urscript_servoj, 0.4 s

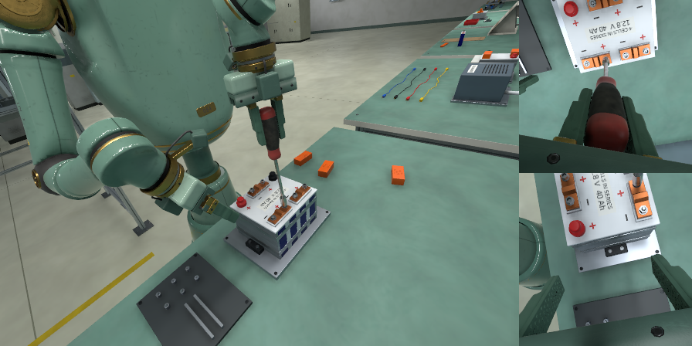R joints 5 19 -8 114 96 -128 -18, 346 -170 199, 1 50 -86, 100 -1 0, 94. L joints 104 0 -117 91 -101 74 40, 404 -41 311, 8 0 -100, 44 90 3, 29. Torso joints 522. Base. Camera 680 -335 504, -61 55 -57, 73 66 -15
servoj([0.0901, 0.3368, -0.1422, 1.9856, 1.6832, -2.2269, -0.3217]) # right
rq_move(37) # right
servoj([1.8237, -0.0014, -2.0446, 1.5905, -1.7710, 1.2977, 0.6979]) # left
rq_move(187) # left
set_torso([0.522])
set_base([0.000, 0.000, 0.0000])

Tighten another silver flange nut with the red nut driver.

servoj([1.8486, -0.0156, -2.0769, 1.5987, -1.7306, 1.2494, -0.1340]) # left
rq_move(209) # left
